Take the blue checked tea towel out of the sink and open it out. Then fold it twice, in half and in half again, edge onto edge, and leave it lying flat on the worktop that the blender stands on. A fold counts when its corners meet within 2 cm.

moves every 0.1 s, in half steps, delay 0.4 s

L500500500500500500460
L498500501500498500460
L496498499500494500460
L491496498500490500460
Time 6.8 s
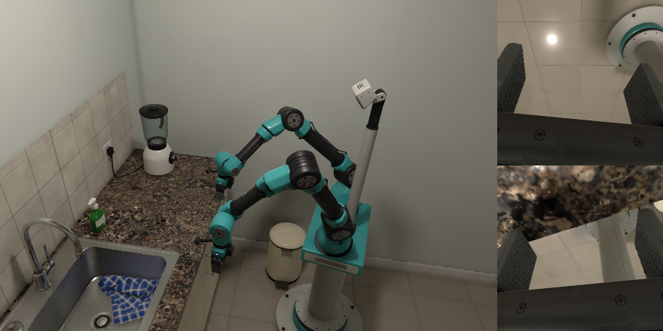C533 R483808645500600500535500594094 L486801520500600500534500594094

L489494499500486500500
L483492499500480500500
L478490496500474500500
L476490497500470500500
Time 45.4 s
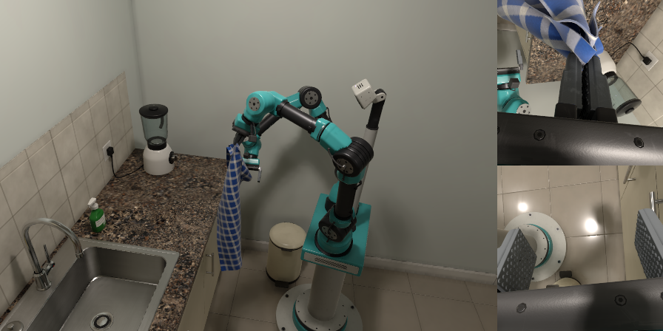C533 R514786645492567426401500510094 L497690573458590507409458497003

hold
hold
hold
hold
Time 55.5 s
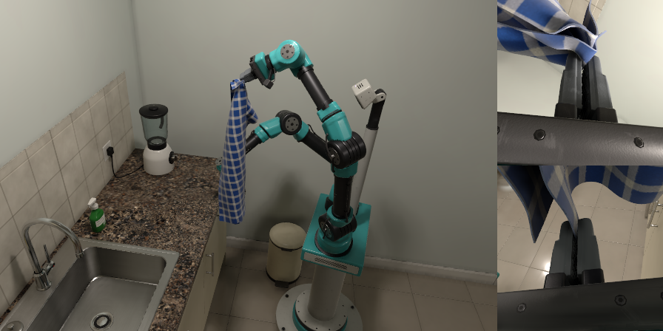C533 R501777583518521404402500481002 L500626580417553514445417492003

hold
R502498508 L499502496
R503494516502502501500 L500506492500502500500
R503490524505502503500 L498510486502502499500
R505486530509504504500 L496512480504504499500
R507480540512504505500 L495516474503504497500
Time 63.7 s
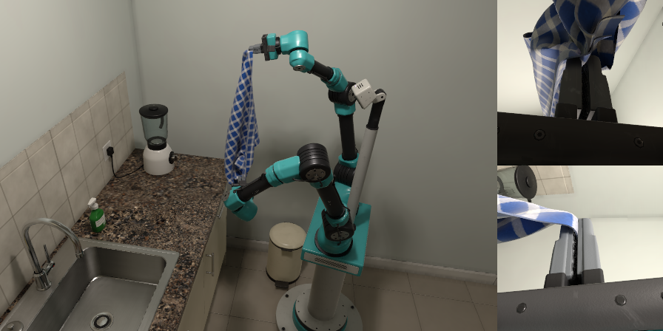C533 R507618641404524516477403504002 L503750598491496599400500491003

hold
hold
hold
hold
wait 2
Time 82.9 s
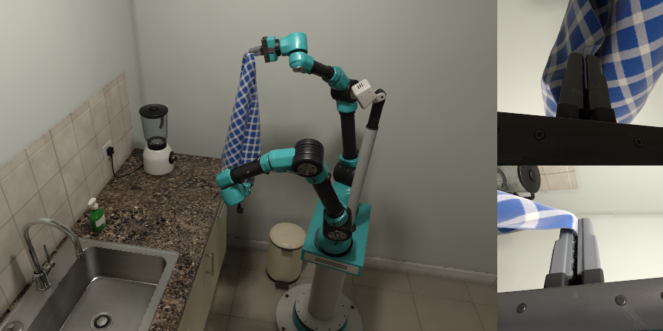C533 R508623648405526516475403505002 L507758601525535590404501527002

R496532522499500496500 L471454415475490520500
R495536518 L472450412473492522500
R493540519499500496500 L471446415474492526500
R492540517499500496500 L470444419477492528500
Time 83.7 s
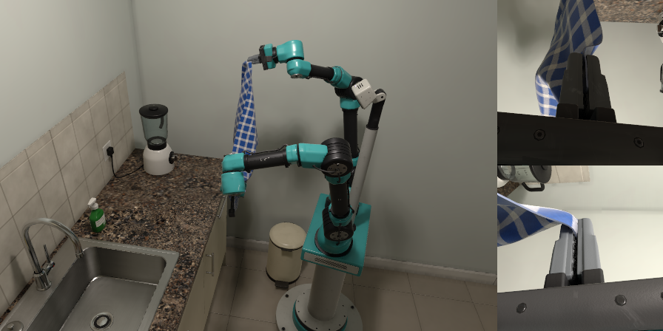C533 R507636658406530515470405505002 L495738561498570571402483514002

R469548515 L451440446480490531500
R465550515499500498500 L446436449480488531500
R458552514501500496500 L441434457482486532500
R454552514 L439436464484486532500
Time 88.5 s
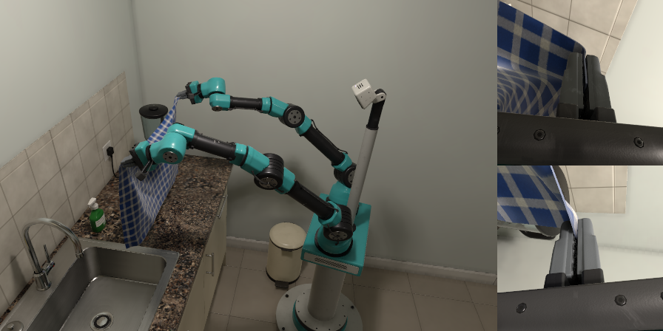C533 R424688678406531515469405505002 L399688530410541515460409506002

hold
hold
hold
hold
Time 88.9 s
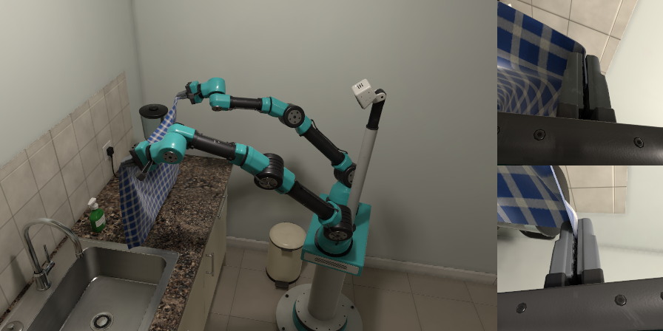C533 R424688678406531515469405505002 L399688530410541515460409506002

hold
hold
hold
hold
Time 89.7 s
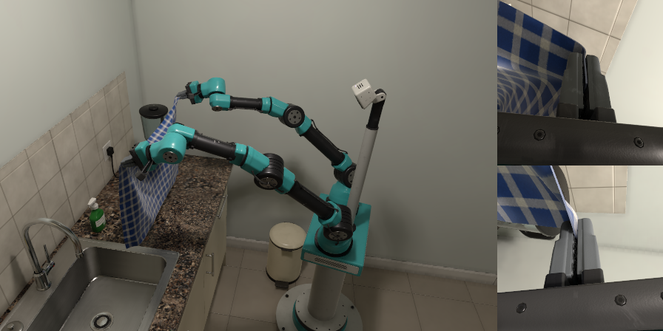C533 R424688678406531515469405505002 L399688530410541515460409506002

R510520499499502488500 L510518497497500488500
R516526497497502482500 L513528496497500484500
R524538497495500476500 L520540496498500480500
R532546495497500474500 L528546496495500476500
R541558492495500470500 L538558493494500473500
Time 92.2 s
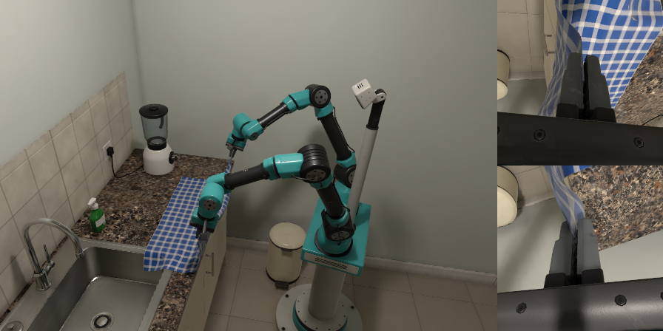C533 R493765667477597504404476516002 L467765518477597503404477516002

R552540491496500480500 L554538491496500480500
R541528492497500484500 L541528492497500484500
R532520495499500488500 L532520495498500486500
R524514497499500490500 L524512497499500490500
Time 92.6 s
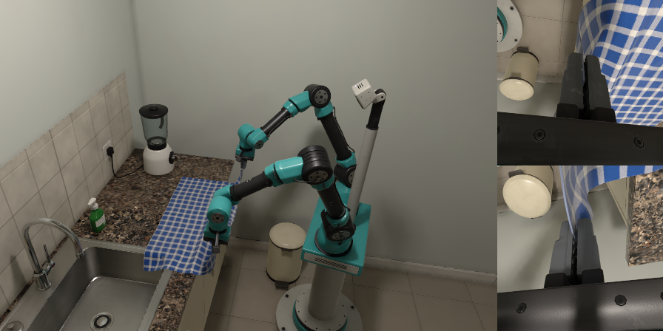C533 R509779664495600501402495517002 L482779516495600500402495517002

R516510497 L516510497500500494500
R506504498499500496500
L502502499499500498500
R500500500
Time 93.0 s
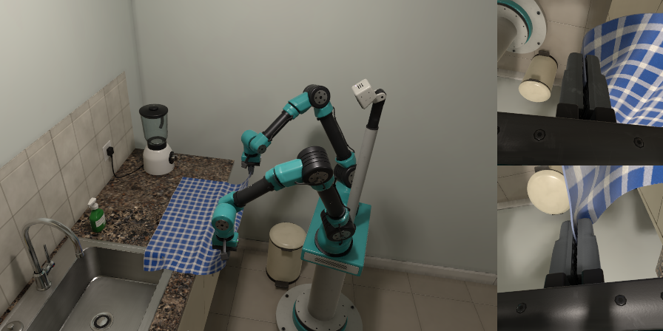C533 R519786662507600499402507517002 L492786514507600498402507517002

hold
hold
hold
hold
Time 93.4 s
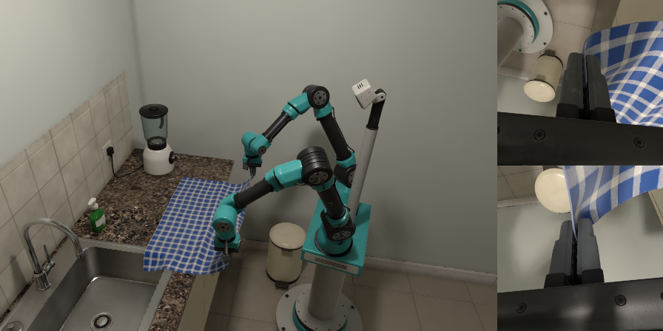C533 R521787662510599498402511517002 L494787514510599498402510517002

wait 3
R492490500 L492492500
R481480499501500502500 L484480501501500502500
R468466497501500504500 L472468498
R455452496501500504500 L460454497501500504500
R441440497501500504500 L445446497501500504500
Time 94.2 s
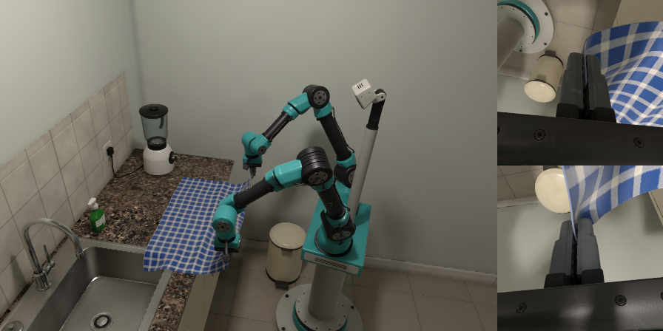C533 R521787662510599498402511517002 L494787514510599498402510517002

R430436497 L437442500
R420440498 L427446501
R416446504 L422450504
R412456507499500496500 L418460505499498496500
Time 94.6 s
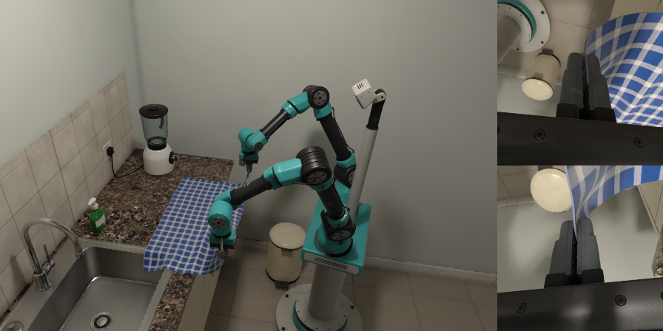C533 R514780661508600499402508517002 L488781513508600499402509517002

R409464510500500494500 L413466509498498494500
R405474511500500494500 L409476510498500492500
R408484512 L411484509498500492500
R406502513501500502500 L410502512
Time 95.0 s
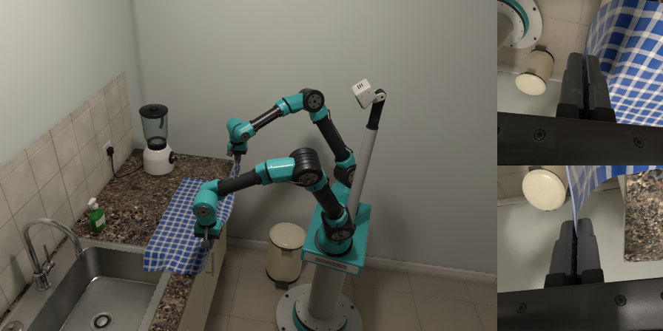C533 R498767661507600499402507516002 L473769514508600499402508517002

R404516514502500508500 L410516514499500496500
R406534515501500512500 L414532513
R408546514503500516500 L412546513
R412558513503500518500 L418556512
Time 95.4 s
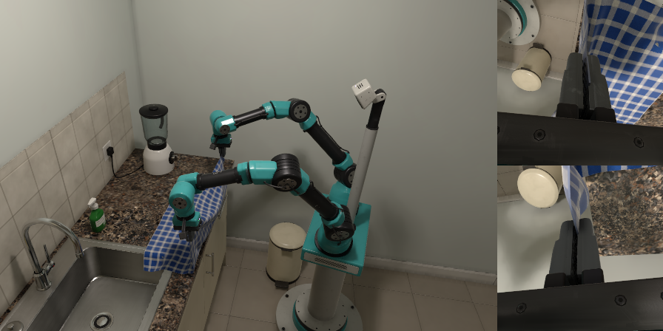C533 R478760664511599498402511516002 L454762516513599498402513516002

R419564514503500518500 L426562511501500502500
R431574512503500516500 L436568510502500506500
R440580509503500516500 L444574508501500510500
R448580509503500516500 L452574506501500510500
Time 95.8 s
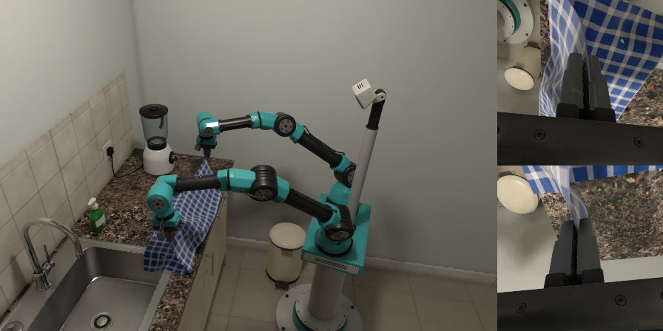C533 R458766667503600500401503516002 L435768519515599497402515516002

R460568507501500512500 L464562506501500510500
R472550504500500508500 L476544505
R482534501502500506500 L484528503501500504500
R492516500501500504500 L492516502
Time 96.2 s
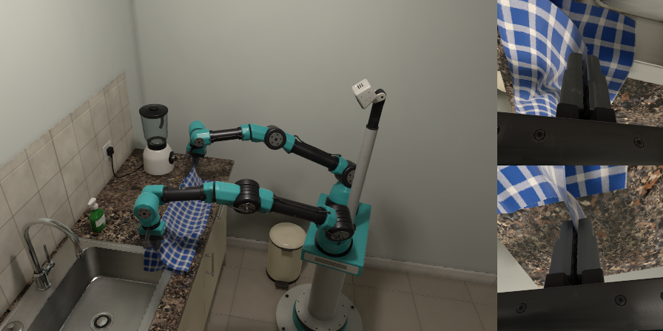C533 R442781669492600502402492516002 L420782521511599498402511516002

L498504499501500502500
R499500502
hold
hold
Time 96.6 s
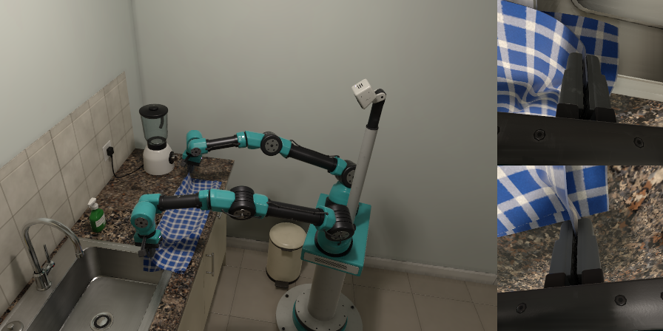C533 R436792670485599503402485516002 L415793522506600499401506516002

hold
hold
R508490500499500498500 L504496501
R518478497499500496500 L510490499
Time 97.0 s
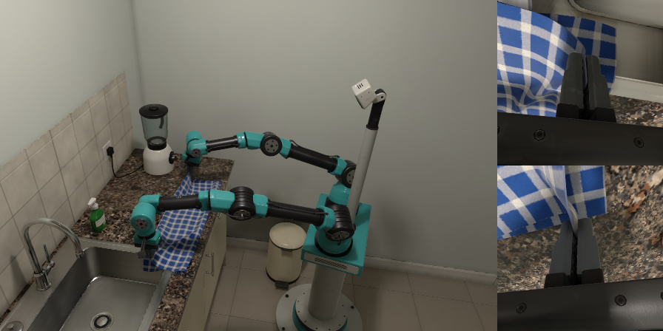C533 R435793671485599503403484516002 L414793522505600499401505516002

R532458495500500492500 L516478497499502498500
R546446493498500486500 L520474498
R558430493497500482500 L529466498499500496500
R569422492496500480500 L532462497499500496500
R576422490497500482500 L534460496500500494500
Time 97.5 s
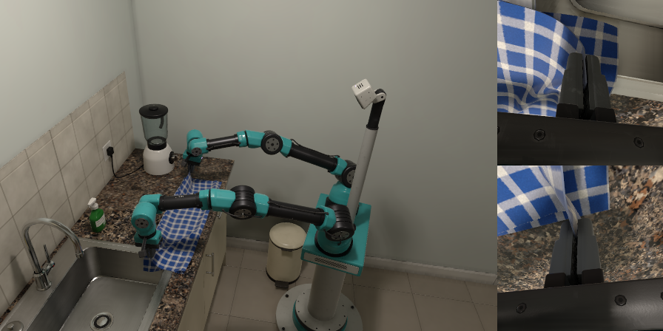C533 R437791670486599502402486516002 L415792522505600499401505516002

R581428491497500484500 L536460496500500494500
R582440488498500486500 L536466496498500494500
R586448489499500488500 L538466495498500494500
R578470490 L532472495
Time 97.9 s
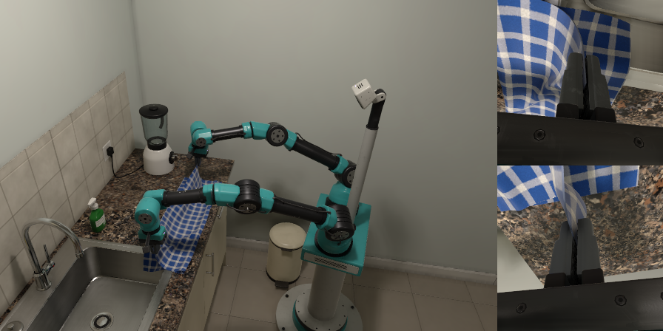C533 R449777669498600500401497516002 L421786521508600498402508517002

R576488488499500496500 L530478495501500496500
R564508490 L526486497
R552518493500500500500 L522490498499500498500
R534518496 L514494498
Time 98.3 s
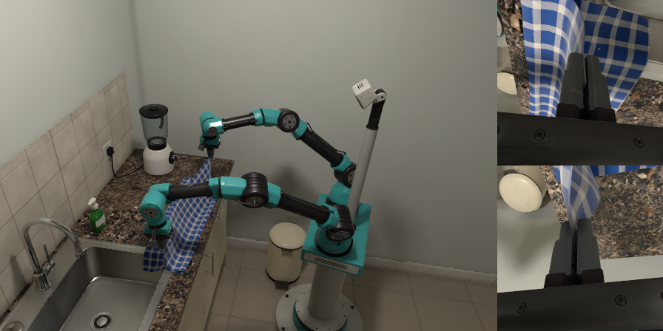C533 R467764667507600499402507517002 L429778520512599498402512516002

R512514499 L504498499
R484506503499500496500 L494502500
R462500507498500494500 L488504501
R445500512 L482510503
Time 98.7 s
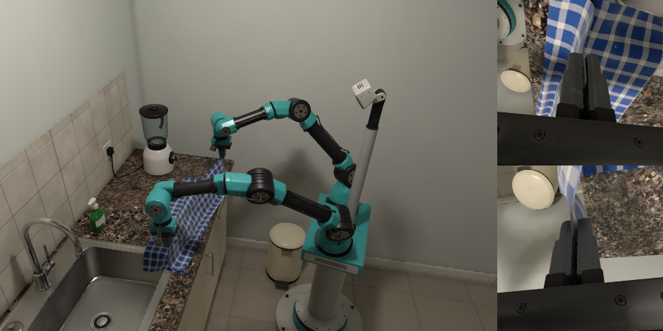C533 R481764664508600499402508517002 L435774519514599498402514516002

R434504515499500498500 L478512502
R425516514 L472520504
R419530515501500504500 L468524503
R420546517503500510500 L466530504
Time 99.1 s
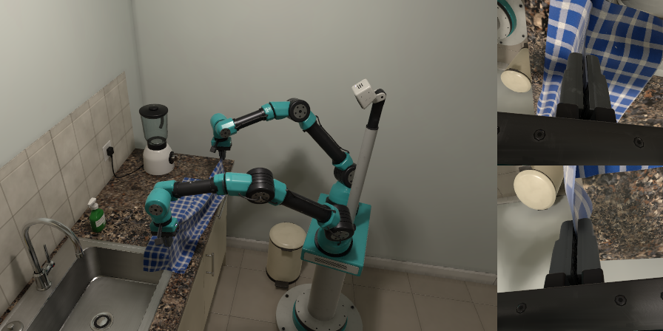C533 R479766665510599498402510516002 L434775519514599498402514516002

R415560517501500512500 L462538505501500502500
R423570514503500516500 L460544507500500506500
R429578515503500518500 L458548506500500508500
R441574511503500518500 L462548507500500508500
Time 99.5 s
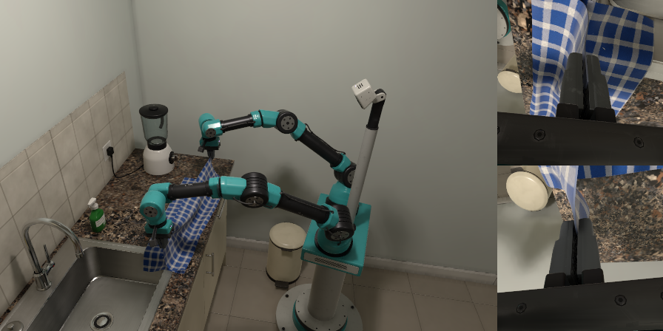C533 R463768668510599498402510516002 L428778520514599498402514516002

R450570508503500518500 L468546505502500508500
R467548508502500514500 L478530504502500508500
R480532504500500508500 L486520502
R490514501502500506500
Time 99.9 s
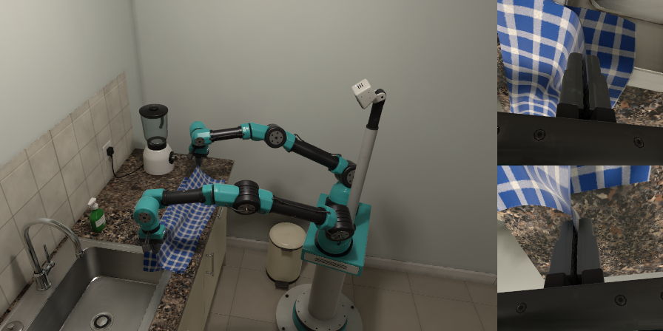C533 R447783672500600500401500516002 L420787521510599498402510516002

hold
L499498498
hold
hold
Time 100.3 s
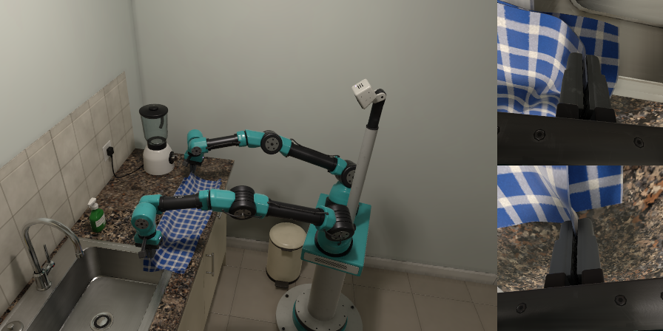C533 R439794673491600501402491516002 L414794522505600499402505517002

hold
hold
R498504501 L498504501501500502500
R496512501 L494512502
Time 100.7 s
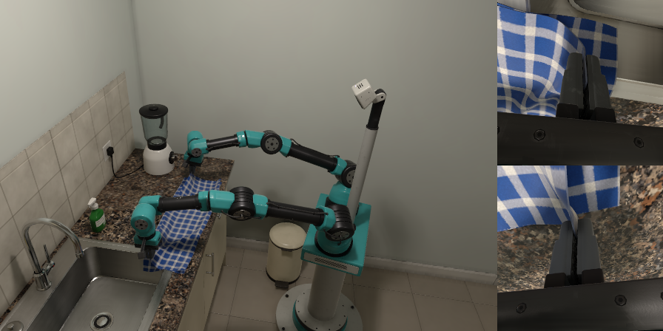C533 R439795673489599502402489516002 L414795522506600499402506517002

R492522502 L490522501499500504500
R488528503499500502500 L488530501500500506500
R486530502 L486532502502500508500
R488530501501500502500 L486534502502500508500
R490524503 L490526501
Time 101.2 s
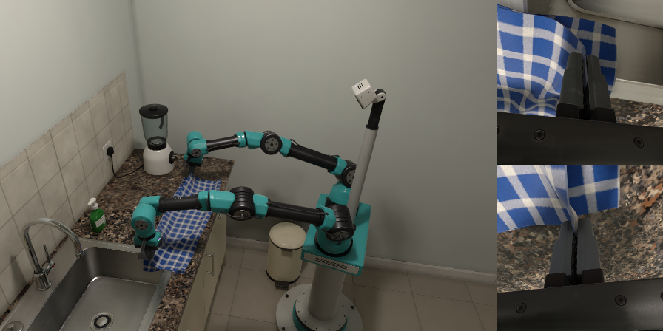C533 R438796673490599502402489516002 L414796522505600499401505517002

R493514504 L494516500499500504500
R496508501 L496508501
hold
R500500500
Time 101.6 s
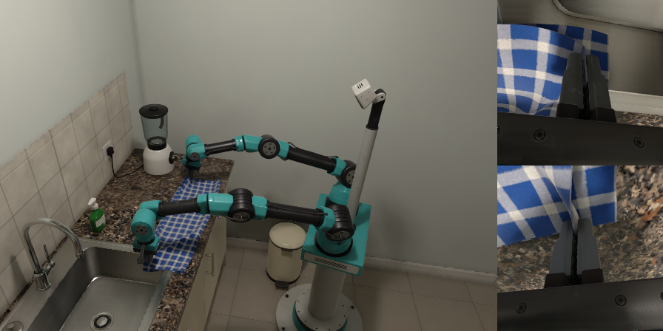C533 R436802674489599502402488516002 L411803523500600500401500517002

hold
hold
hold
R500500500500500500530 L500500500500500500530
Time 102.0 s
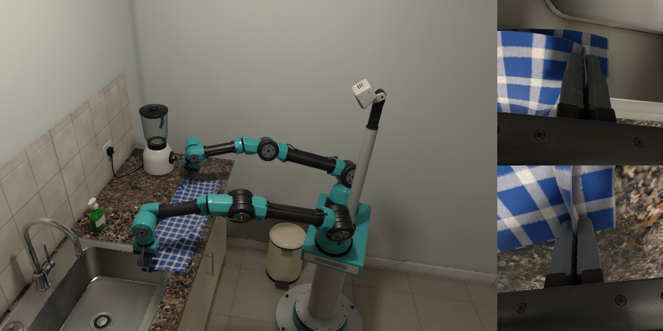C533 R435804674488599502402488516002 L410805523498600500401498516002

hold
hold
hold
hold
hold
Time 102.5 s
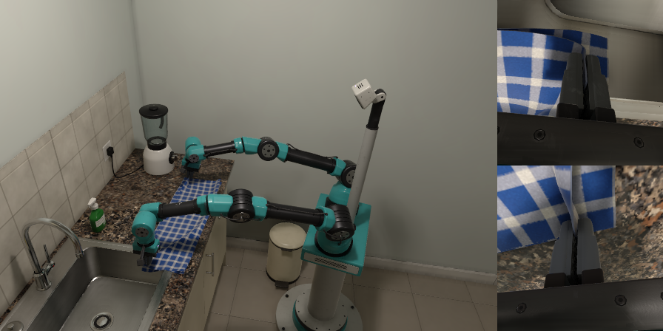C533 R435804674488599502402488516004 L410805523498600500401498517003

hold
hold
hold
R496498501501500504500 L492498500501500504500
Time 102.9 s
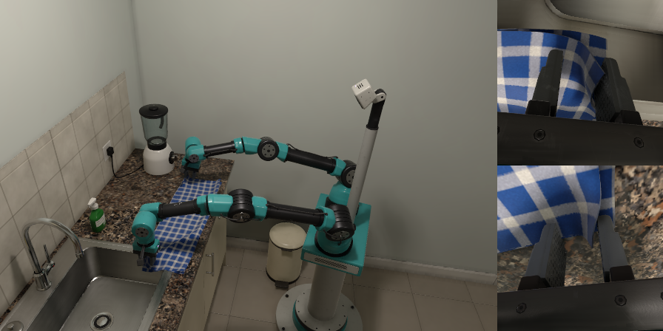C533 R435804674488599502402488516032 L410805523498600500401498517032

R490496501500500508500 L484496501503500510500
R484492501500500513500 L476494503505502515500
R483488499500502515500 L470492503506504521540
R486480494498508513500 L471486502509510524540
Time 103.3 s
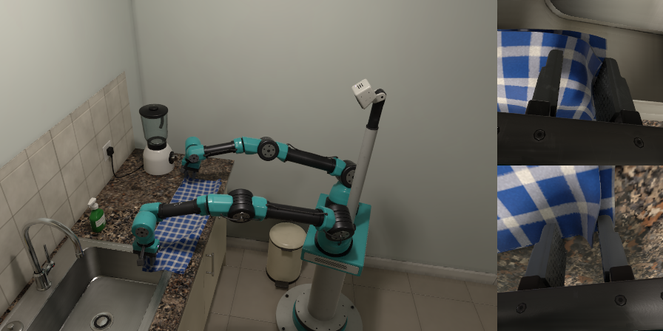C533 R435804674488599502402488516032 L410805523498600500401498517032

R490470486493514512500 L479478498513516523540
R500462479489518512500 L488472495516522520540
R511458472483520507500 L497470490517526516540
R517456466481522506500 L505470490517528514500
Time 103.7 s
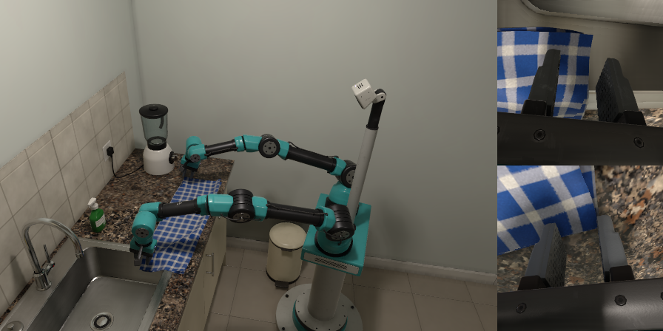C533 R432802674479598502404479518032 L404803524485599504403484519041

R518462461482524503526 L506474492519528515500
R522466454482524501500 L506478492520528517500
R525476445484524501500 L504490493518528518500
R530484433484524501500 L505496496518526520500
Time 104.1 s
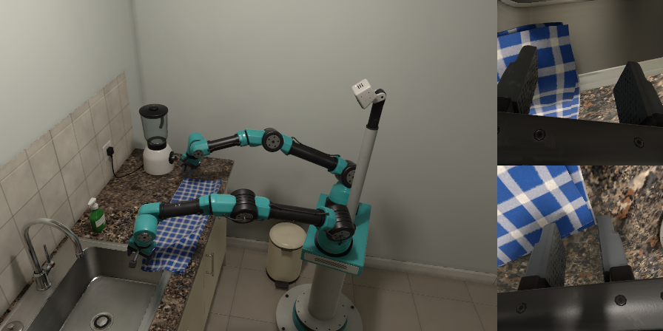C533 R432794669472596496409475533032 L402798522474595519411469532077

R532492424483524499500 L505504496519524522500
R531494422485524498500 L505504496519522523500
R531496422485524498500 L505506496519522523500
R533494421484524501500 L505504496519522522500
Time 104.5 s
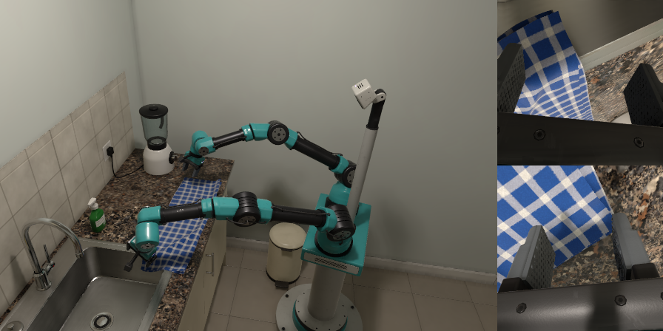C533 R437787658469595490417479552058 L403794521468587538424453544094

R533496420483524499500 L506506498519522522500
R533494420485524498500 L508506498519524523500
R533496420485524498500 L507508496519522523500
R533498420486524502500 L506508498516520520500
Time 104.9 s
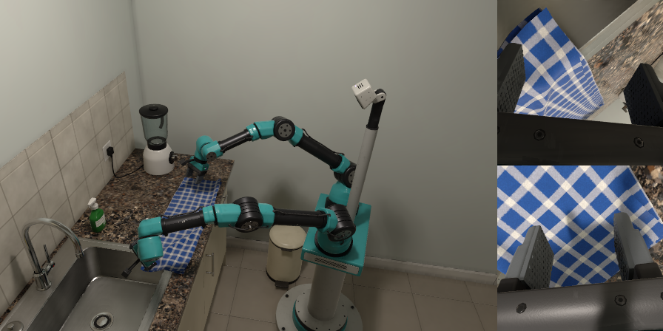C533 R444786641468593485429487569058 L404795520462574555442434548094

R533500415487526504500 L506514498513518517500
R530502412488528508500 L504522499509512510500
R529504408489528512500 L501526498506506507500
R528506412491528513500 L500528500
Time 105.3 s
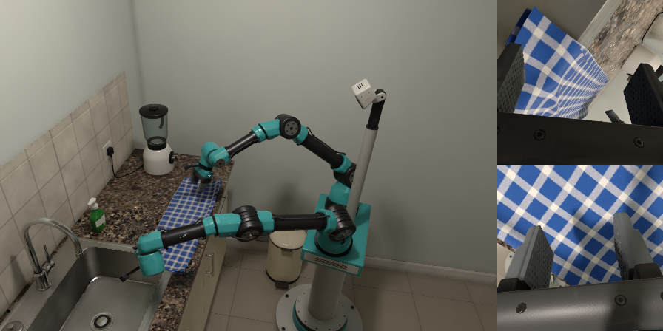C533 R451785624465591480443495582058 L406796520461559571462420546094

R523506429493524512500 L500524500
R517506445494518508500 L501520502
R511504466497510505500 L500512500
R506500484499506502500
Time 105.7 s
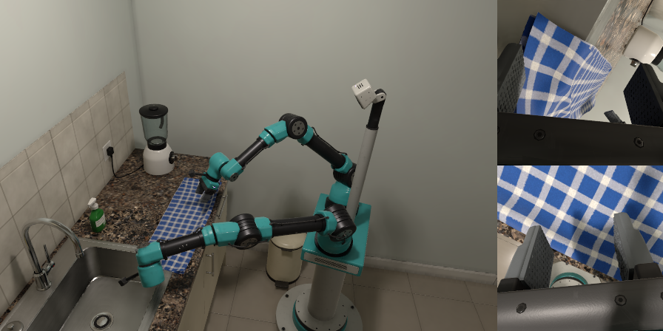C533 R458786604455587482461499592058 L406801519463552577472415544094

hold
hold
hold
R484502511500502500526 L500508500
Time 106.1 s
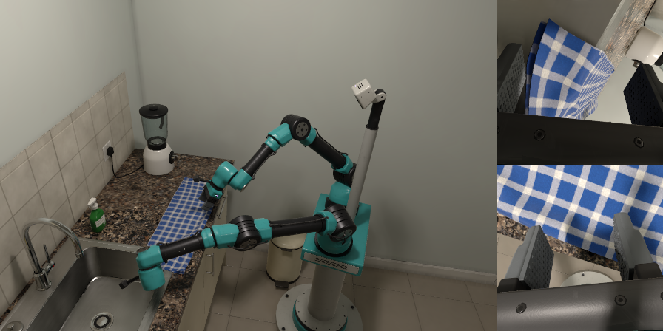C533 R461787594448584485472499596058 L406804520463552577472414543094

R464502521500506500500 L498516501502500499500
R441504534500512500500 L495524506
R427506542500516500500 L493528510
R418508549500518500500 L492526523
R422508546500516500500 L494518531
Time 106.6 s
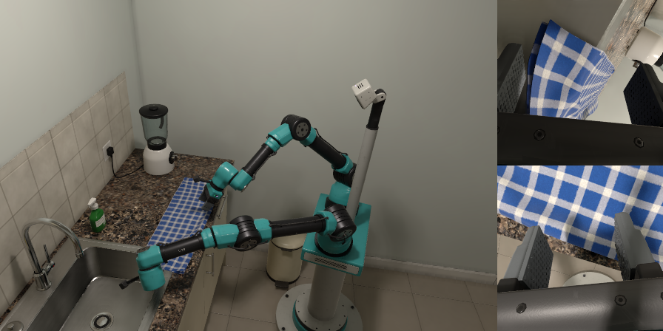C533 R460787595447584486474500596064 L406805520463552577472415544094

R433514541500514500500 L494514535
R447522532500512500500 L490514538
R459526524501508502500 L490512536
R466530520501506502500 L489512534
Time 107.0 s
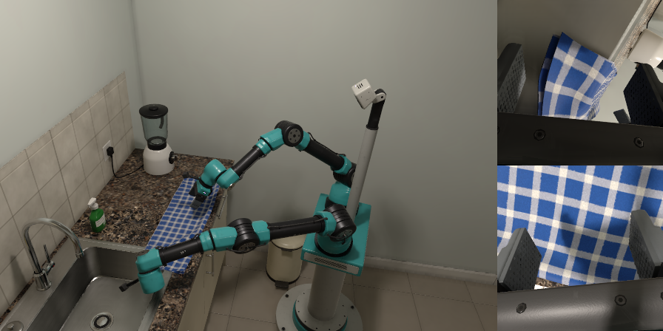C533 R445788603447584491484500599084 L405810522463551578471414543094

R468532520500506500500 L491506526
R469532522499506498500 L492500517
R470530519500506500500 L496488499
R472528519500506500500 L497478490
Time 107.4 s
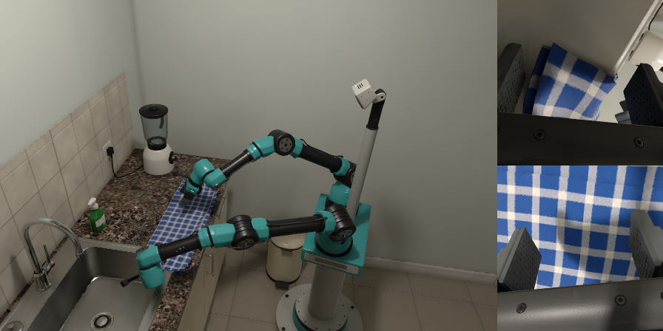C533 R433792611446584496493500600084 L403813530463551578471414543094

R479520514 L497470484
R488512508 L497466484
R494504502 L498462486
L499462490
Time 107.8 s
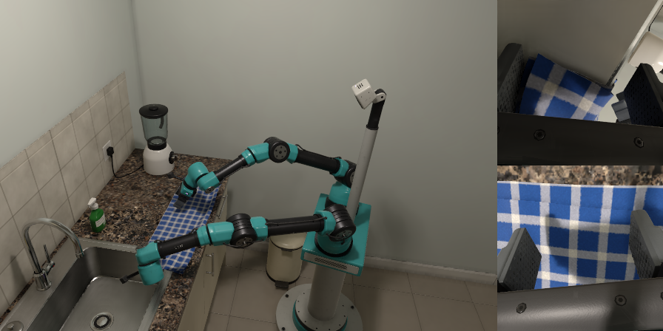C533 R426799615447584498497501600084 L401813534463551578471414543094

L498470494
L499480498
L500490500
hold
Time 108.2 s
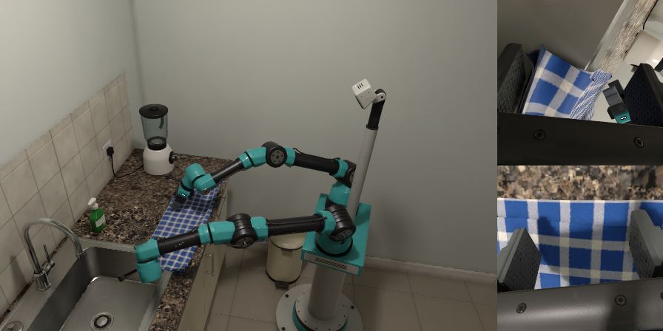C533 R423802617447585499498501600084 L401806530463551578471414543094

hold
hold
hold
L501508498500500500486
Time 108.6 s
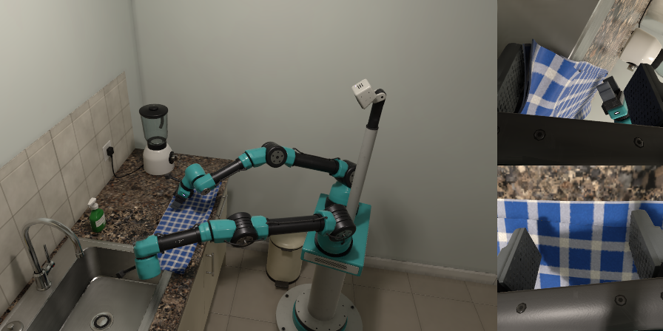C533 R423802617447585499498501600084 L401801530463551578471414543094

L505516494498500501472
L505518494
L503514497500500500473
L504516499
L506514498500502500477
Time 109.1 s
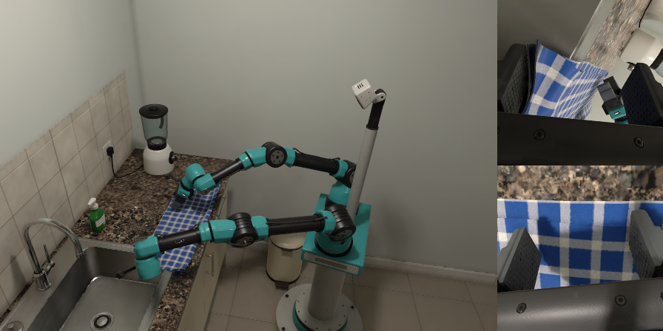C533 R423802617447585499498501600084 L401802529463551578471414543083

L505512496
L505514494500500500480
L504514493
L504514493500500500481
